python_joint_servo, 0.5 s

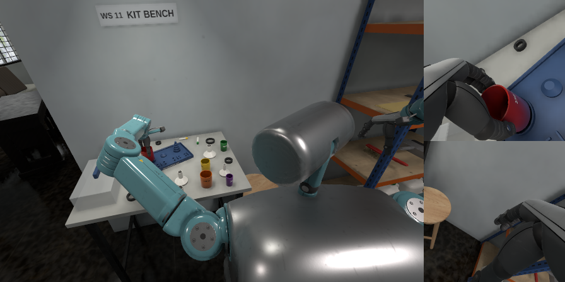R joints 134 89 -62 125 -81 103 -143, 415 -386 223, 0 0 -100, 100 0 0, 96, tips 15 -12 123, 21 106 124, 4 106 125. L joints -31 131 32 67 99 -49 42, 685 521 76, -2 0 -100, -86 -50 2, 54, tips 15 -13 125, 21 -82 125, 4 -81 125. Torso joints 107. Base. Camera -119 222 616, 84 -3 -53, -7 -100 -4
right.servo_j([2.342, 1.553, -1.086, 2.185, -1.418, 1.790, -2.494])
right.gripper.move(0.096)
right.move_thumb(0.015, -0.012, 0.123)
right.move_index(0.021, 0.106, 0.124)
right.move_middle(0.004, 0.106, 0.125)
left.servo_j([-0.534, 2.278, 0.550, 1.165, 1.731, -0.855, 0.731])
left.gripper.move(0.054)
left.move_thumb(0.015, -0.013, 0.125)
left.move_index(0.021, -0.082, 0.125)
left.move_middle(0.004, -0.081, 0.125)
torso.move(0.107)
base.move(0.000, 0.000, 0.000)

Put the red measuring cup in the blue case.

left.servo_j([-0.545, 2.273, 0.545, 1.171, 1.723, -0.839, 0.741])
left.gripper.move(0.039)
left.move_thumb(0.016, -0.026, 0.123)
left.move_index(0.020, -0.074, 0.125)
left.move_middle(0.004, -0.076, 0.124)
